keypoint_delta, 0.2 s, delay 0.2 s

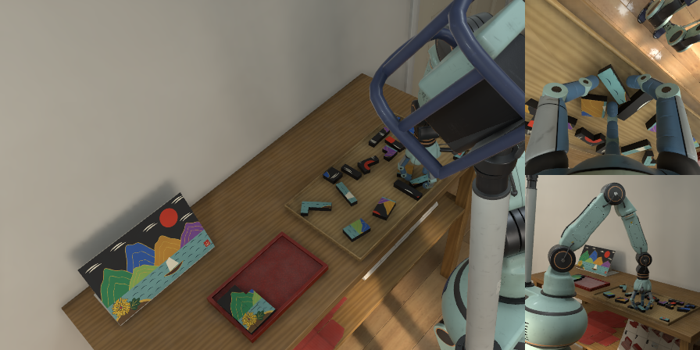R 309 1193 1055, 0 100 0, -65 0 -76, 47, tips 0 -31 147, 27 16 146, -28 16 147. Base. Camera 1221, -10 73 68, 99 13 0

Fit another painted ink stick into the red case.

R500504500503500503497500497t500499500i501500501m500500500 B500500500
